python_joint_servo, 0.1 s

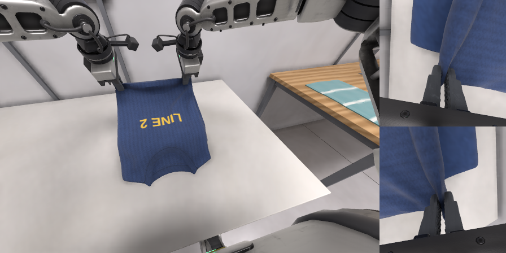R joints 121 25 -117 88 -84 65 149, 566 -114 187, 43 1 -90, 90 1 43, 7. L joints 116 26 -110 87 -88 71 -29, 568 114 191, 43 1 -90, -90 -1 -43, 7. Torso joints 330. Base. Head -14 46. Camera 118 -20 405, 68 -17 -72, -25 -97 0
right.servo_j([2.110, 0.444, -2.043, 1.539, -1.462, 1.138, 2.608])
right.gripper.move(0.007)
left.servo_j([2.028, 0.460, -1.915, 1.513, -1.539, 1.240, -0.511])
left.gripper.move(0.007)
torso.move(0.330)
base.move(0.000, 0.000, 0.000)
head.move(-0.248, 0.799)

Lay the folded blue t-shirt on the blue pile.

right.servo_j([2.074, 0.426, -2.053, 1.493, -1.498, 1.098, 2.600])
left.servo_j([1.996, 0.441, -1.926, 1.468, -1.579, 1.200, -0.521])
head.move(-0.248, 0.797)
